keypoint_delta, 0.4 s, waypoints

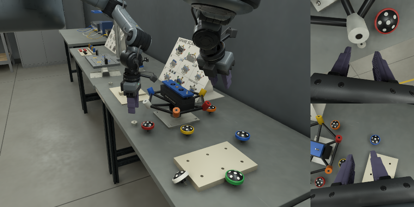R 212 265 723, 37 82 44, 76 0 -65, 36. L -94 444 902, 0 100 0, -19 0 -98, 48. Base. Camera 531, 0 43 90, 100 0 0

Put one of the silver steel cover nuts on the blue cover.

R500500500 L502569502498499501498500501 B500500500
